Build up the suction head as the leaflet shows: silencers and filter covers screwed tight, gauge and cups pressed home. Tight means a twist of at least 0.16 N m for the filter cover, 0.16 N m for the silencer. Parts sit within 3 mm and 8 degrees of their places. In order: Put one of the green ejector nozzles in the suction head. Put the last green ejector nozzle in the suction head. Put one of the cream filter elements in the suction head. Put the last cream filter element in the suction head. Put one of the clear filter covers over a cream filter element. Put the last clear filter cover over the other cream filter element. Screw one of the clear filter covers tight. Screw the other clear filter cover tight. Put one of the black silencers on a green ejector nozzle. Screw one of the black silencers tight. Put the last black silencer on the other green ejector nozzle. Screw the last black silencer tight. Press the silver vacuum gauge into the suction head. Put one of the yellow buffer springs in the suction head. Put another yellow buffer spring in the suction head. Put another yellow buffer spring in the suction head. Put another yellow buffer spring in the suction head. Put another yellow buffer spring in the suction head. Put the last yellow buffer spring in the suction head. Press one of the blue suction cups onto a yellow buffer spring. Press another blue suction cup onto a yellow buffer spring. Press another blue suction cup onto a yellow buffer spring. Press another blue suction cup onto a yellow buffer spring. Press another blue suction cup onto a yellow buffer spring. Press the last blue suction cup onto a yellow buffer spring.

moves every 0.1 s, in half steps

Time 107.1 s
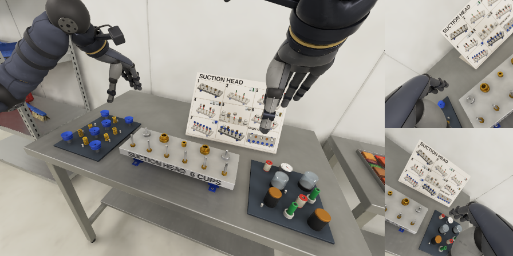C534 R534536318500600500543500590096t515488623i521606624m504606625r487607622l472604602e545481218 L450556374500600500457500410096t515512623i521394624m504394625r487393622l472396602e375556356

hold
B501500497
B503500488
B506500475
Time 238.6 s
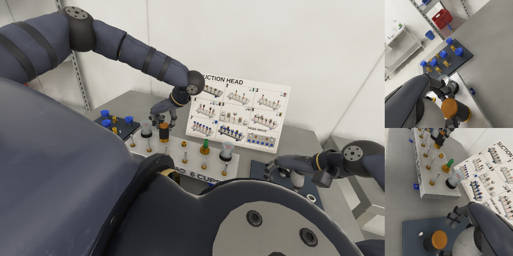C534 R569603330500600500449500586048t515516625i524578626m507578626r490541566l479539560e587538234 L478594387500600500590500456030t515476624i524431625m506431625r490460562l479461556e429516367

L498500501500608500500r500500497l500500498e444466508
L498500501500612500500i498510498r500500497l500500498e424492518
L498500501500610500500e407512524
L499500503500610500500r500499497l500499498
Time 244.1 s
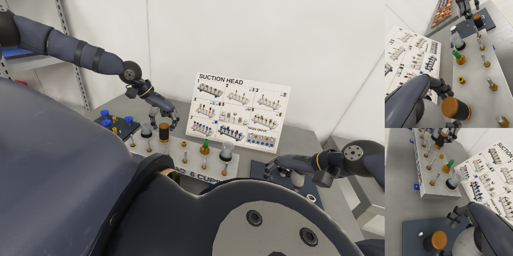C534 R569603330500600500449500586048t515516625i524578626m507578626r490541566l479539560e588538234 L477594387500600500401500486045t515483624i524423626m506423625r490460566l478461559e381516370

L499500498500448500500e507478496
L500502500500448500500e504500501
L501500502500440500500
L500500500500432500500
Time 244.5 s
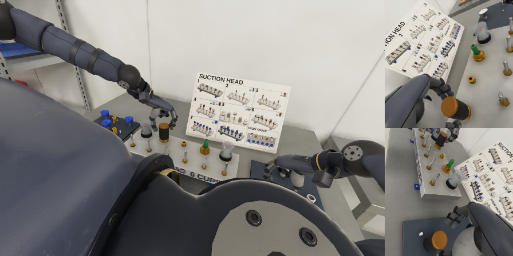C534 R569603330500600500449500586048t515516625i524578626m507578626r490541566l479539560e588538234 L477595387500600500415499448045t515483624i524423626m506423625r490460566l478461559e383514369

L502498499502428499500
L502498499500416500500e552504511
L503500501500398500500
L503500501500388500500e599496508
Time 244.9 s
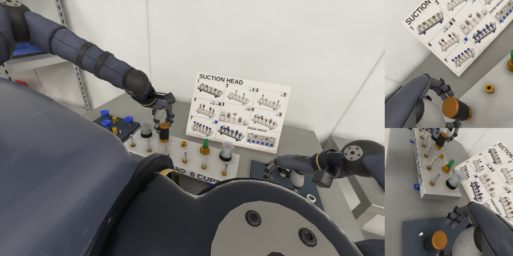C534 R569603330500600500449500586048t515516625i524578626m507578626r490541566l479539560e588538234 L477594387500600500463500407045t515483624i524423626m506423625r490460566l478461559e393515371

L503500501501384502500
L502500499501384502500
L499502498499384503500e597522496
L497502499498384501500
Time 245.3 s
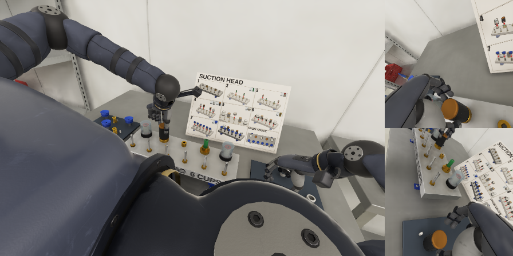C534 R569603330500600500449500586048t515516625i524578626m507578626r490541566l479539560e588538234 L477594387501600500546500411045t515483624i524423626m506423625r490460566l478461559e414517372

L499500498498384501500t500499500i499502500m500501500e575530490
L499502498499414503500t500495500i499506500m500505500
L501500497499460503500i500506500
Lt500495500i500506500m500505500
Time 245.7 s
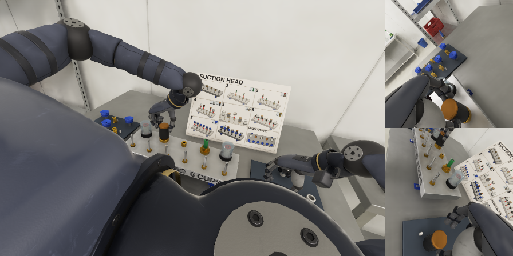C534 R569603330500600500449500586048t515516625i524578626m507578626r490541566l479539560e588538234 L478594387500600500589500454037t515480624i523428626m506427625r490460566l478461559e425522370

Lt500496500i500506500m500505500
L498500501t500501500i500506500m500505500
Li500501500m500505500
L500502500500530500500t500491499i499504499m500502499r500500499
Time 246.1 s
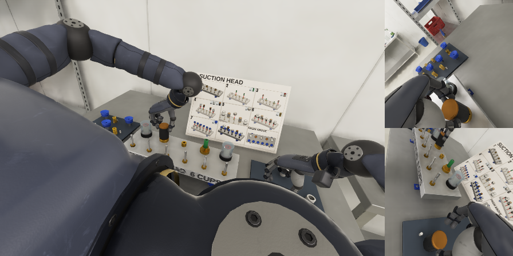C534 R569603330500600500449500586048t515516625i524578626m507578626r490541566l479539560e588538234 L477594387500600500589500454033t515480625i524432626m506432626r490460566l478461559e425522370

L500502500500576500500t501482497i499507498m500505498r500500497l501500497
L500500500499606498500t501480495i499509497m500506497e437468508
L498500501499616498500i499510497m500507497r500500497
L498500501500616500500t501480495i499511497m500508497r500500497l501500498e409472504
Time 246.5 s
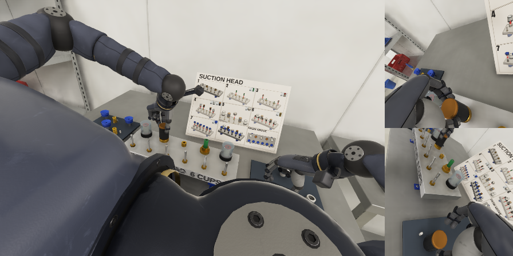C534 R569603330500600500449500586048t515516625i524578626m507578626r490541566l479539560e588538234 L478594387500600500548500412030t516477624i524432625m506432625r490460563l479461557e413517372

L498500501500614500500l501499498
L498500501500614500500r500500497l500500498e396492498
L498498501499616498500l500500498
L496500501499604498500r500499497l500500498e412498489
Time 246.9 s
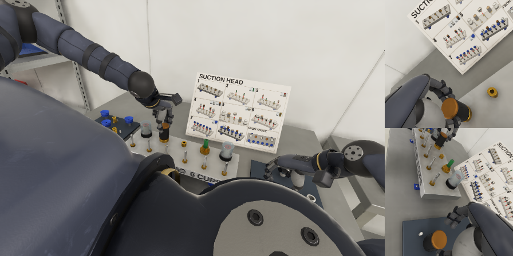C534 R569603330500600500449500586048t515516625i524578626m507578626r490541566l479539560e588538234 L478595387499600500454499411030t516477624i525432625m506432625r490460560l479460554e392515371

L496500499499586498500
L497500499500574500500e467482488
L498500501498568501500t499482495r499499498l500499499
L496500501497560499500
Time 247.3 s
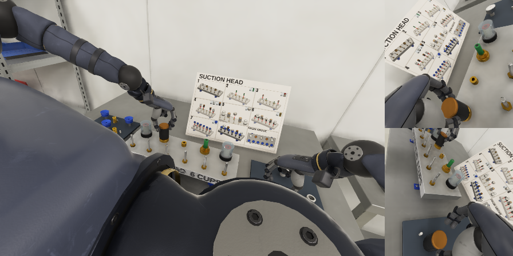C534 R569603330500600500449500586048t515516625i524578626m507578626r490541566l479539560e588538234 L478595387499600500412499452029t516476624i525431626m506431625r490459557l479460552e384512369

L496500501499552498500e491504499
L496500501499550498500r500499499l500499499
L498498501498550501500
L498498501498558501500
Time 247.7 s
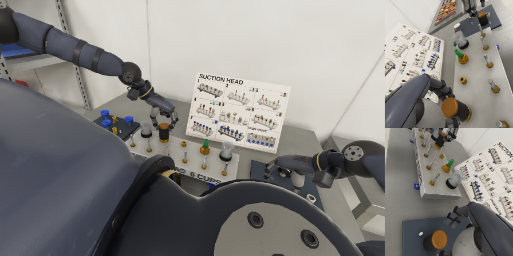C534 R569603330500600500449500586048t515516625i524578626m507578626r490541566l479539560e588539234 L478595387500600501401500490029t515476624i525431626m506431625r490458556l478459551e381518370

L498498501498566501500
L496498501498572501500e517562513
L498500501498586501500
L498500501498602501500e575542518
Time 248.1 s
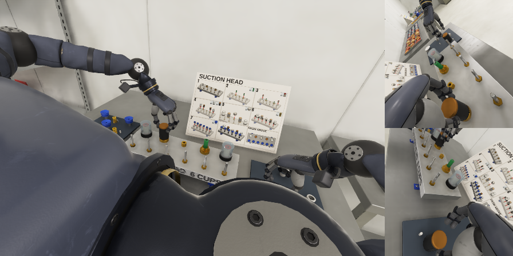C534 R569603330500600500449500586048t515516625i524578626m507578626r490541566l479539560e588538234 L478595387500600502410499544029t515476624i525431626m506431625r490458556l478458551e385532373

L496500501496612501500
L498500501498616501500e613522510
L498500501499616503500
L498500501501616502500e616498490
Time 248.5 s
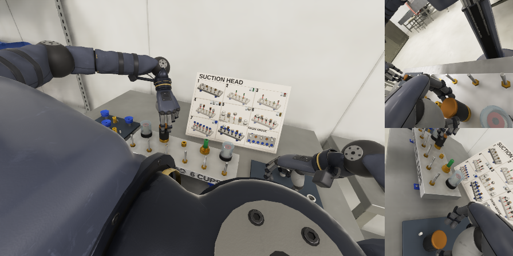C534 R569603330500600500449500586048t515516625i524578626m507578626r490541566l479539560e588538234 L477595387500600500474500597029t514475624i525431626m506431625r490458556l478458551e407537375

L498500501501616502500t503483495i497513496m500510496r500499500
L497500499501614502500t503484496i498511497m500509497
L498500501501580502500t501493499i499505499m500504499e558492485
L498498501500534500500t499499500i501499500m500499500r500501500
